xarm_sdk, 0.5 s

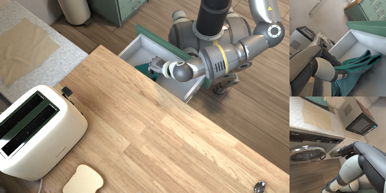R 550 23 1115, 1 0 -100, 100 0 1, 81, tips 13 -10 103, 18 89 104, 3 89 105, -11 90 102, -24 88 86. L 410 438 858, 17 -19 -97, -62 74 -25, 4, tips 17 -28 106, 18 -46 107, 4 -43 106, -11 -38 102, -23 -39 92. Camera 481 965 1696, -1 -43 -90, -99 9 -4
right.set_servo_cartesian([550.1, 22.5, 1114.7, 179.7, -0.1, 90.0])
right.set_gripper_position(850)
right.move_thumb(12.5, -10.3, 103.3)
right.move_index(17.7, 89.0, 104.3)
right.move_middle(3.3, 89.5, 105.3)
right.move_ring(-10.5, 89.9, 102.2)
right.move_little(-23.7, 87.8, 85.8)
left.set_servo_cartesian([410.0, 438.1, 858.4, -165.3, 0.2, -139.9])
left.set_gripper_position(43)
left.move_thumb(17.2, -27.6, 106.0)
left.move_index(18.5, -45.6, 106.5)
left.move_middle(3.6, -43.0, 105.9)
left.move_ring(-10.7, -38.4, 102.0)
left.move_little(-23.0, -39.5, 92.1)

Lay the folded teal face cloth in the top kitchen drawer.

right.set_servo_cartesian([550.2, 22.6, 1114.7, 179.7, -0.1, 90.0])
left.set_servo_cartesian([392.8, 448.3, 841.3, -154.5, 0.4, -139.1])
left.set_gripper_position(0)
left.move_thumb(14.7, -49.4, 98.1)
left.move_index(16.8, -33.0, 102.3)
left.move_middle(3.9, -37.5, 103.1)
left.move_ring(-10.4, -38.6, 102.5)
left.move_little(-23.1, -39.4, 92.1)
